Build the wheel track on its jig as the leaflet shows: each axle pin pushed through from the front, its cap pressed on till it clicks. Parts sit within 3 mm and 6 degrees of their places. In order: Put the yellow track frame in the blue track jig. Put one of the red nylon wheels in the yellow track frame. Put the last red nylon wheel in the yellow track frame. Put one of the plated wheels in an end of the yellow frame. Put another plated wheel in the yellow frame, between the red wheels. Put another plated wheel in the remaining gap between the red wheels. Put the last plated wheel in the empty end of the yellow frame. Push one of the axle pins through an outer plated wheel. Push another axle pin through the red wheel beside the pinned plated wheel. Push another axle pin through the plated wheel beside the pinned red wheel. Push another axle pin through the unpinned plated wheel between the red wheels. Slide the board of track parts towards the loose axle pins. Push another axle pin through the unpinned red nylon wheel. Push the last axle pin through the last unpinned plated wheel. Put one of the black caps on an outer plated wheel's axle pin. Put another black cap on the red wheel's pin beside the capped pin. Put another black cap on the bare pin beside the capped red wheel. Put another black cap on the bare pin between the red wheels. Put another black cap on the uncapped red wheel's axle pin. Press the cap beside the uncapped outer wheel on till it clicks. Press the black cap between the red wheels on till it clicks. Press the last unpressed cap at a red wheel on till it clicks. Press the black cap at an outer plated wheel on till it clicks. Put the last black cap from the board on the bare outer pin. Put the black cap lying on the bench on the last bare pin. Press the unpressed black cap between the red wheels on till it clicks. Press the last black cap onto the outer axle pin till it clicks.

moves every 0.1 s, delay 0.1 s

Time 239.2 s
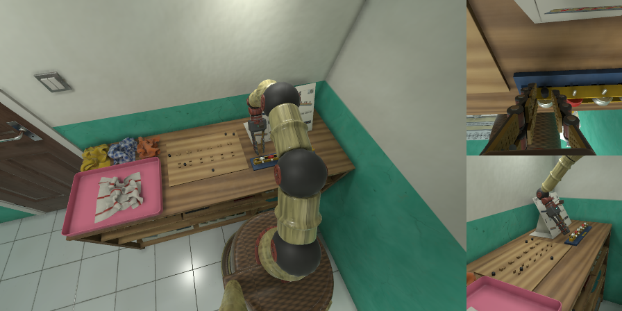C558 R538712389514581443597501525023e535587348

R486475494508499503500
R478484489511498503500
R471489486513498504500
R468492485514498505500
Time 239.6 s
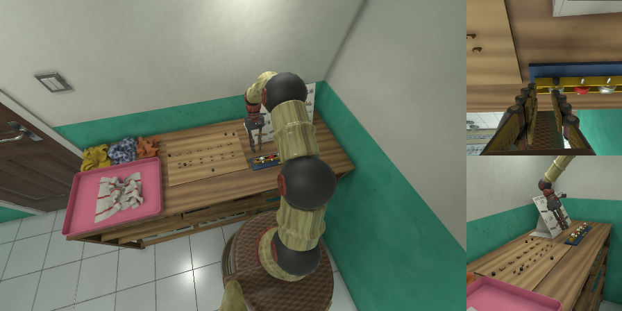C558 R529704386511589457596501528023e532573337

R468493485515498505500
R469494486515498505500
R469493485515498505500
R469494485515498505500
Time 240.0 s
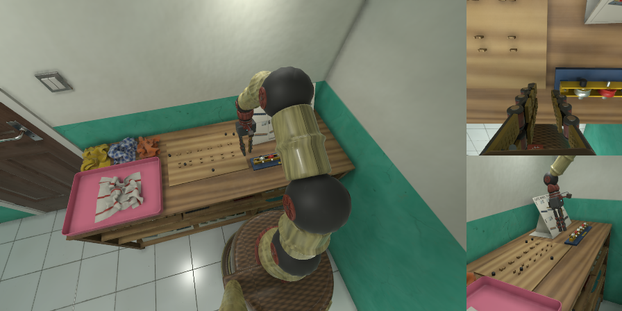C558 R515702380506597479595501531023e528561321

R469494485515497506500
R470494485515497506500
R473495487515498506500
R477498489514497506500
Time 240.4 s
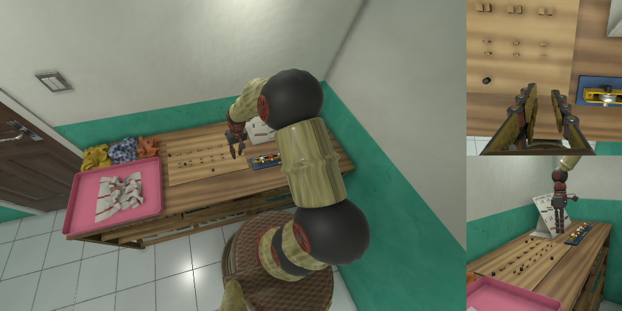C558 R502701374499600502594500535023e526553307

R481501491514496506500
R483503493514496506500
R485504493514496507500
R485505493514496507500
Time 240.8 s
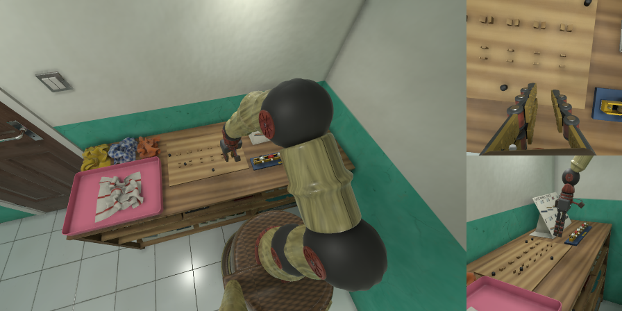C558 R493702371490597523592500540023e526551298

R485504493514496507500
R485504493514496507500
R485504493514496507500e496505496
R484504492514496507500
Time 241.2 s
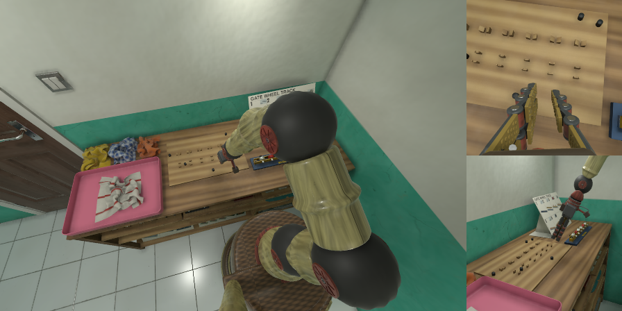C558 R487705369479588542589500546023e525553293

R483504492514495508500
R484505492513495508500
R485505493512496508500
R486507494512496507500
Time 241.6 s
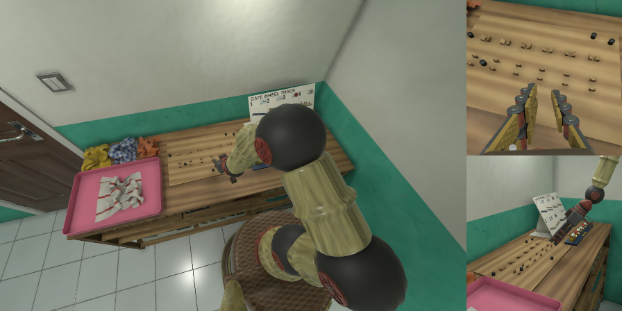C558 R479708366467576556586500551023e523558293

R486512494511496507500
R488518494509496506500
R490521494507497505500
R493521495505498504500
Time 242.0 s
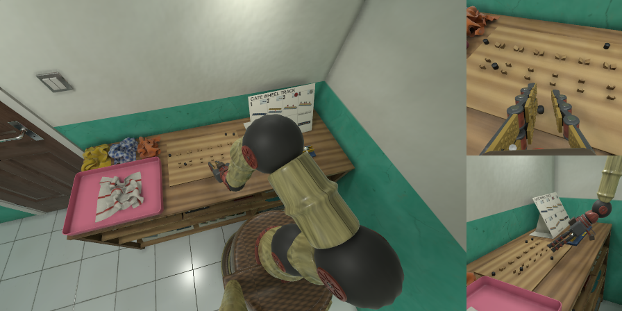C558 R473715364458564564583499555023e517569297

R497518497503499502500
R500514498501499501500
R501509499
R502505499
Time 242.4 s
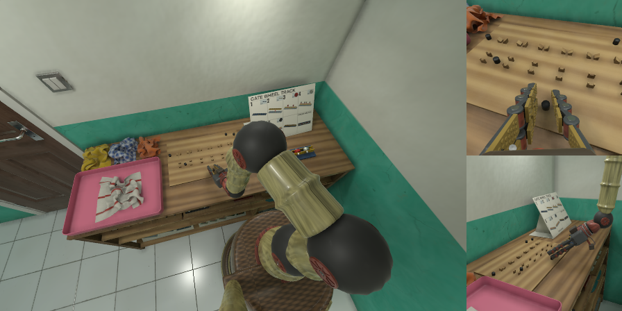C558 R472721363456562565583500556023e514576301

hold
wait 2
R501499500
hold
R502499500
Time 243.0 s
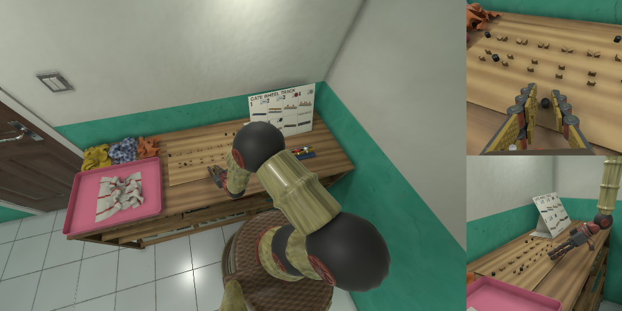C558 R472722363456562565583500556023e514577302

R502499500
R502500499
hold
R501499500
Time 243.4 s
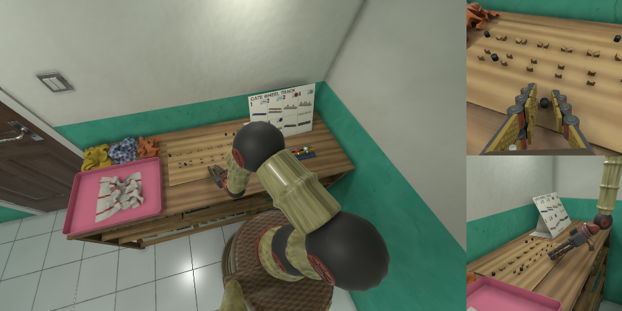C558 R473723363456562565583500556023e514577302

R501499500
hold
R501499499
hold
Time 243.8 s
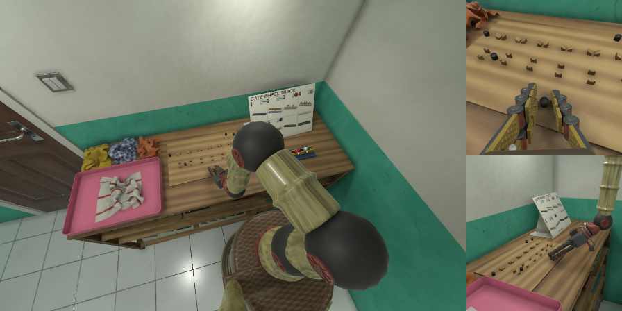C558 R473723364456562565583500556023e514578302

R501499500
R501499500
R502500499
hold
R501498499
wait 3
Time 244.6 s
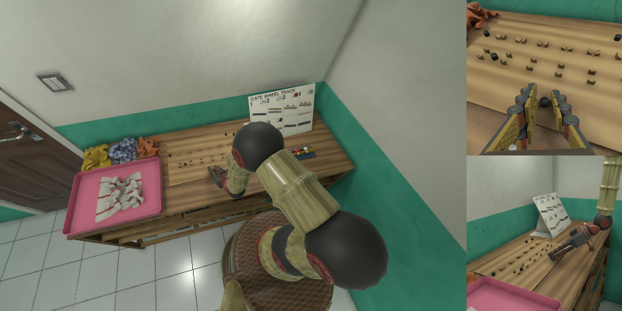C558 R473723364456562565583500556023e514578302

hold
hold
hold
R501499500500500500488
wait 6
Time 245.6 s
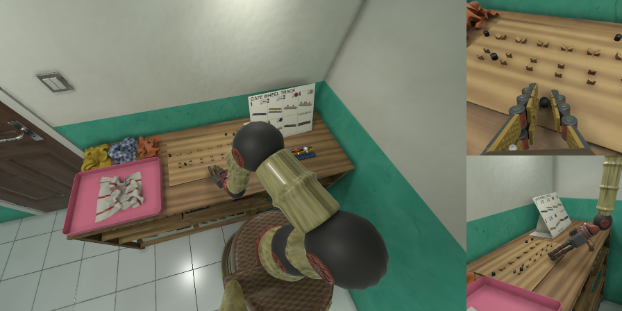C558 R473723364456562565583500556015e514578302

hold
hold
R501498499500500500495
hold
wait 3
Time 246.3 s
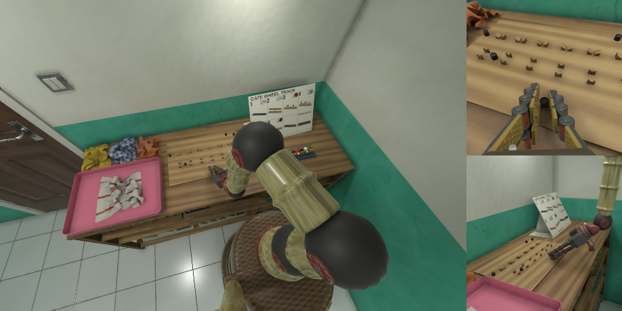C558 R473723364456562565583500556014e514578302

hold
hold
R502498500
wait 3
R502495500500501500500
R504490500499501499500
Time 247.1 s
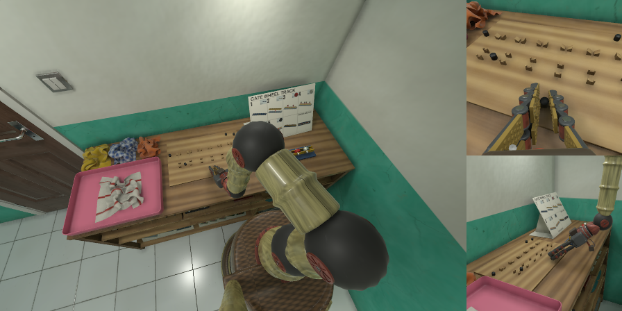C558 R473723364456562565583500556014e514577302

R505484500498501498500
R507480501497501498500
R508475503495502498500
R510473504494503497500
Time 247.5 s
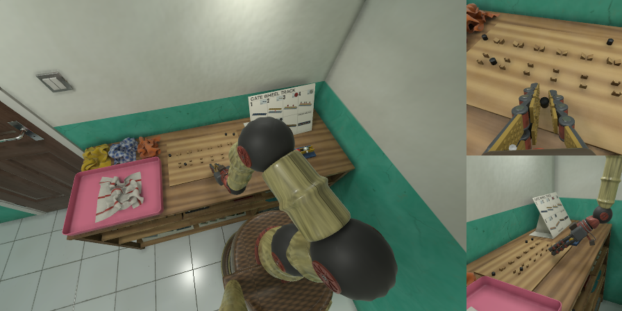C558 R476715365459566563584500554014e519568297

R511476504492503495500
R514482505490503493500
R516487506488504493500
R516491506487504493500
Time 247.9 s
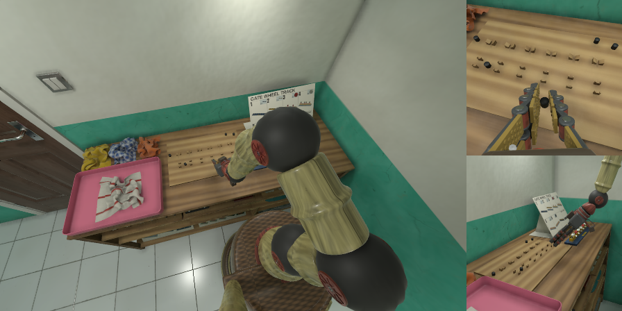C558 R481707367468578554586500550014e523557293

R517493506487504492500
R518494507486504492500
R518493506486505493500
R518493506486505493500
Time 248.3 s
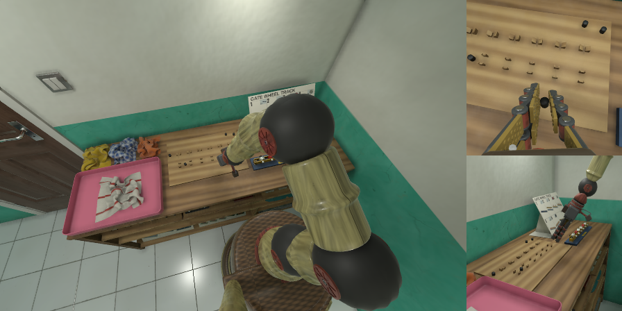C558 R488705369480590539589500545014e525552294

R518493507486504493500
R519493507486504494500
R519493507486504494500
R518493506486504494500
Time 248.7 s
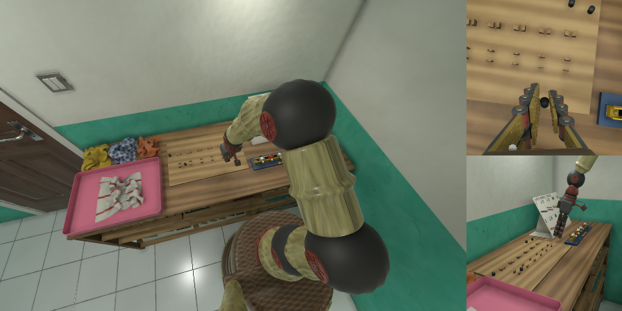C558 R495702372491597520592501540014e526550300

R519494507486504494500
R522496508486504494500
R529499511485503494500
R535501514485503495500
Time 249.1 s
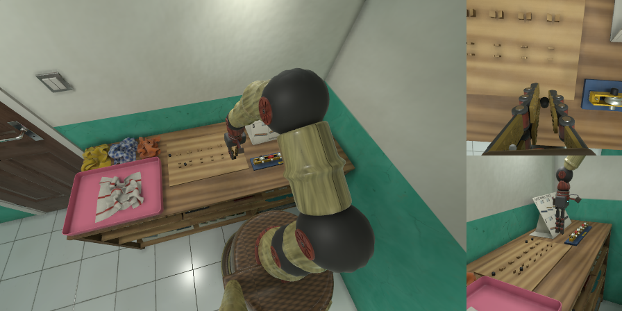C558 R505700376499600499594501534014e527553310

R540503516486503495500
R542503517486502495500
R542503517486502495500
R542504518485502495500
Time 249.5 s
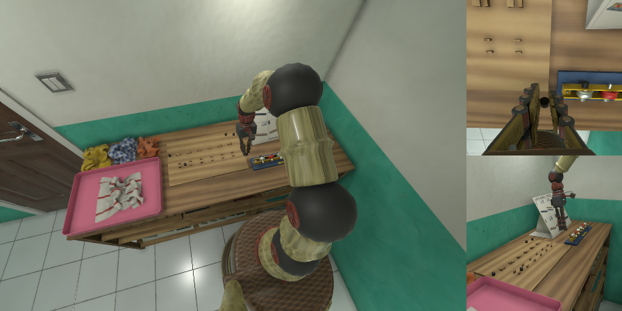C558 R522702383505597477595502530014e531561324

R543504518485502494500
R543504517486502494500
R541504516486502495500
R539505515486502495500
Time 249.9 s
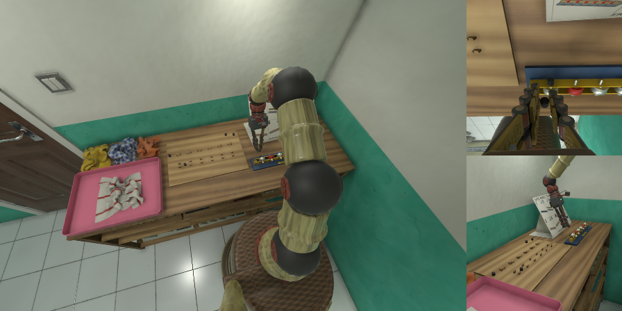C558 R540704390510589456596502527014e538574340

R533508513488501496500
R526511510491501496500
R517516506494500497500
R508520502497500498500
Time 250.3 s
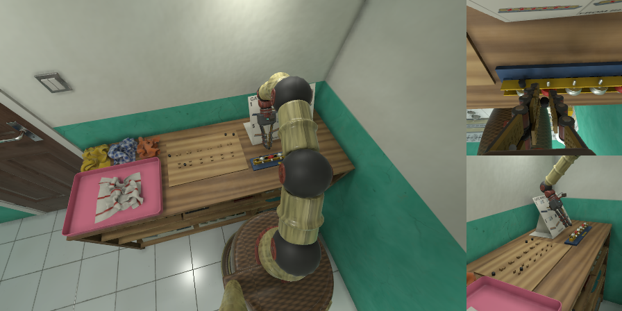C558 R551709394513581442597502524014e542588350

R503521499499500499500
R501519499
R501516499500500500500
R500512498
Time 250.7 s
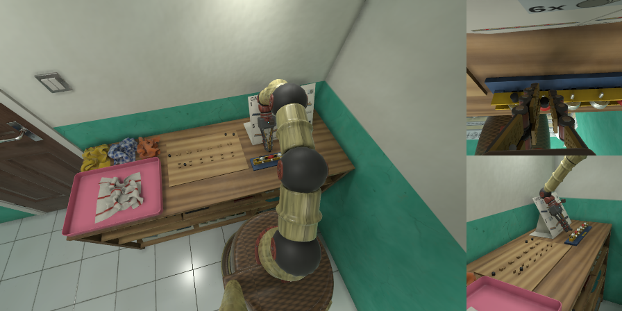C558 R552717395514579441597501524014e543595354

R500507498
R500504498
hold
hold
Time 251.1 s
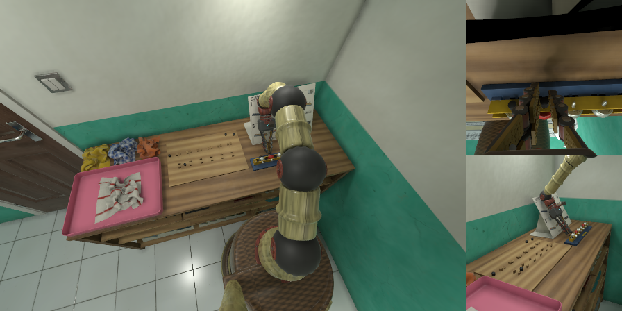C558 R552720394514580441597501524014e543597355

hold
hold
R499498498
R498498498
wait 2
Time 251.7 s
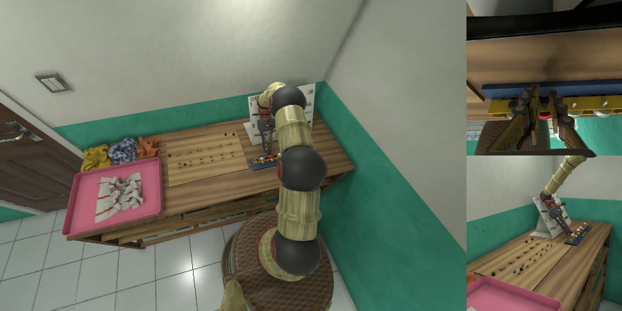C558 R552720394514580441597501524014e543597354

hold
R500499498
R500500498
R500500497
R500500496
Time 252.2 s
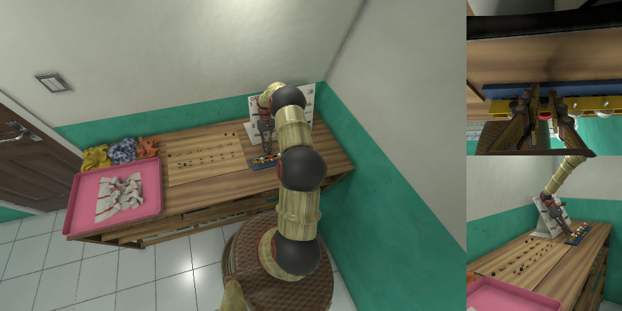C558 R552721394514580441597501524014e543597354

R500499496
R500498496
R500498497
R501498497
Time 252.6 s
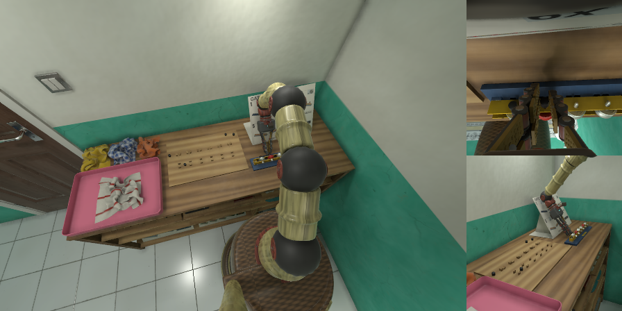C558 R552721393514580441597501524014e543596354

R501498497
R500498497
R500498496
R500498496
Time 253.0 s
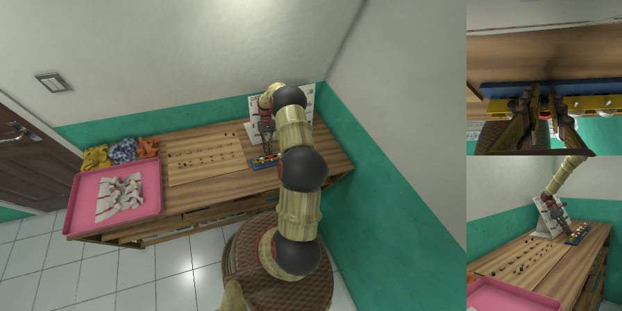C558 R552721392514580441597501524014e543595354

R500498496
R500498497
R500498497
R500499497
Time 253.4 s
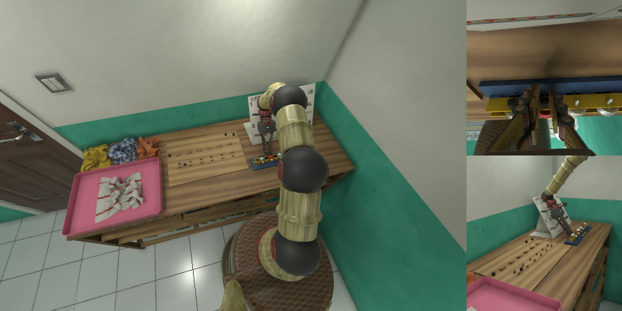C558 R553721391514580441597501524014e543595353

R500499497
hold
R500498499
hold
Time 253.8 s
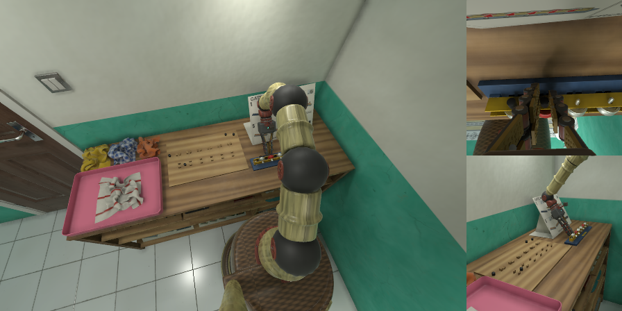C558 R553721390514580441597501524014e543594353

hold
R500498499500500500514
R500498499500500500509
hold
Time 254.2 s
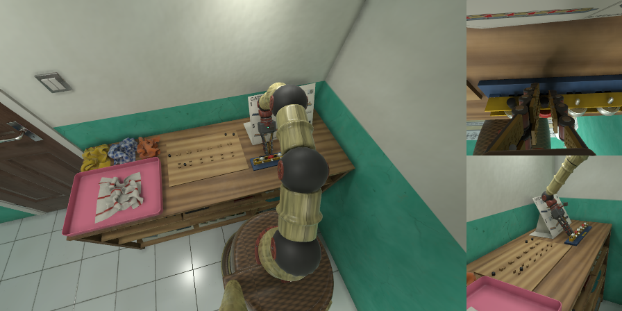C558 R553721391514580441597501524014e543595353

hold
hold
hold
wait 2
R499495500
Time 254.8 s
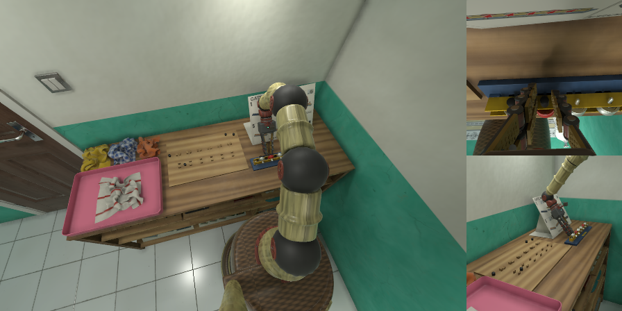C558 R553721391514580441597501524023e543595353

R499491502
R498484503501500500500
R498477503502500500500
R496471503503500501500
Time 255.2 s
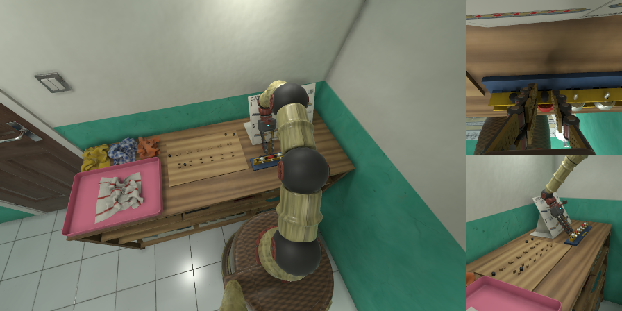C558 R552715392514580442597501524023e543591351

R492470502505500501500
R482476503509500502500
R472483505513501503500
R467489506515502503500
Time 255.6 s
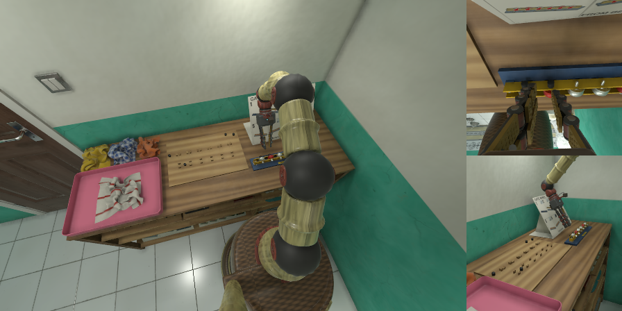C558 R545705394511588453597500524023e540578344

R466491508516501504500
R466493507516501504500
R466493507516501504500
R466493507517502505500
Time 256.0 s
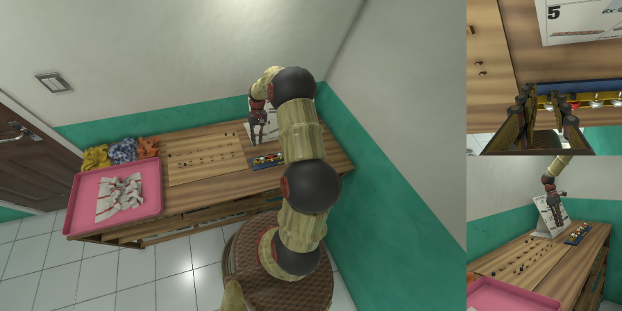C558 R530703398506597475597500522023e534568334

R467492507517501505500
R468492507516501504500
R470494509516501504500
R477498511517501505500
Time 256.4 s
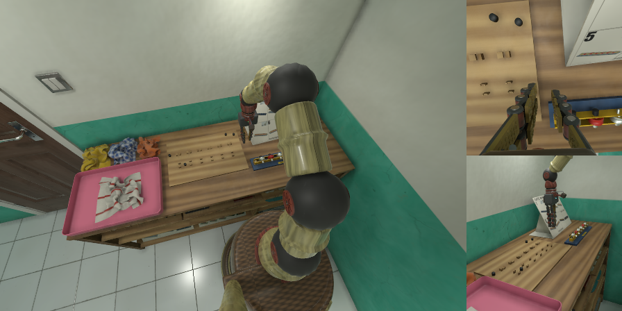C558 R516701402500600500598500521023e530561325

R485502513517500504500
R492503515517499504500
R494504515517499504500
R494504515517499504500
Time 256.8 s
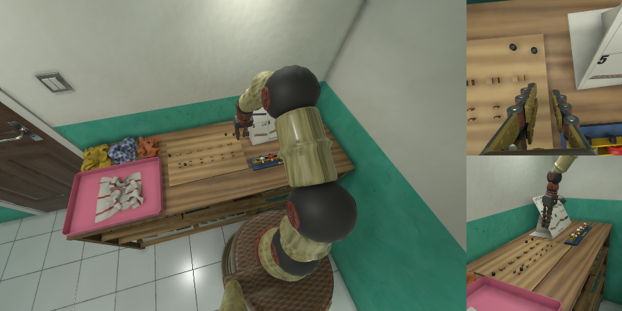C558 R511702409495597524598500521023e530560320

R494505515517499504500
R494505515517499504500
R494505515517499504500
R494505516517499504500
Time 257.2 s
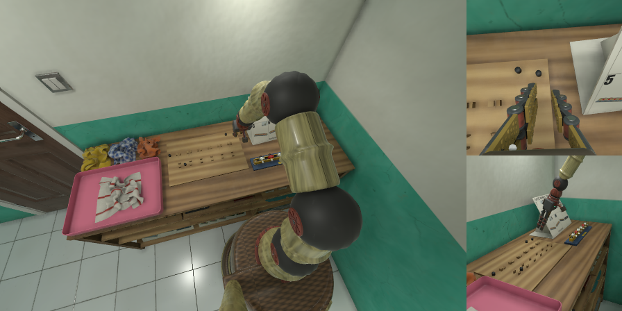C558 R507705416489587547597500522023e529562319

R494505515517499504500
R495505514516499504500
R495507513515500503500
R495513512513500503500
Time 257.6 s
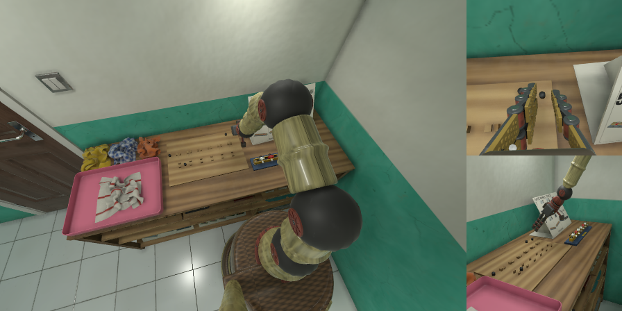C558 R504708423485573566597500523023e528569321

R496518511512499503500
R497521509510499502500
R498522507507500502500
R500519504504500501500
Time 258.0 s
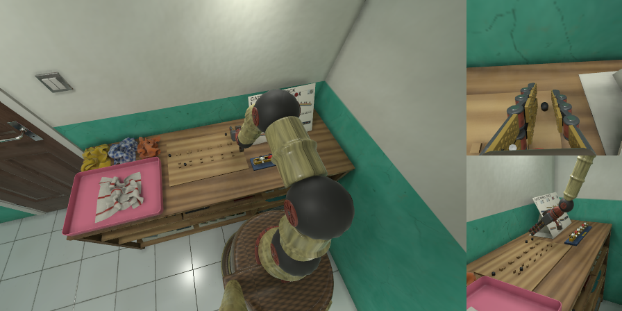C558 R502717427482563576597500523023e526580327

R501515501
R501509499
R501505499
hold
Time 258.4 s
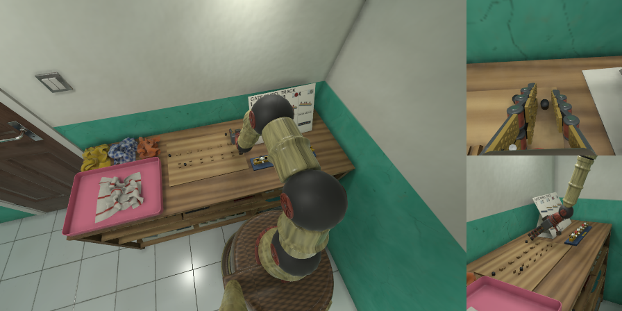C558 R502721428482562577597499524023e525584330

hold
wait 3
R502499499
hold
R502498499
